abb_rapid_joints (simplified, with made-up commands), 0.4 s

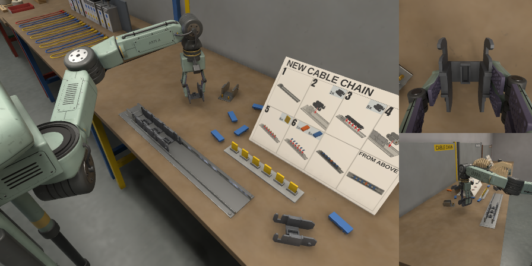R joints -60 104 83 83 -103 -98 -85, 769 173 86, 1 0 -100, -87 49 0, 57. Torso joints 611. Base. Camera 221 -504 643, 47 57 -67, 75 -66 -4
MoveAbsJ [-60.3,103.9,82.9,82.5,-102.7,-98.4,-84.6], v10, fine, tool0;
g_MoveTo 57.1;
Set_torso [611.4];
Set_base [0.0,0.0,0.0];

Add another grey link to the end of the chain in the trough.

MoveAbsJ [-66.9,107.2,79.3,99.4,-108.5,-97.2,-105.0], v300, fine, tool0;
g_MoveTo 47.7;
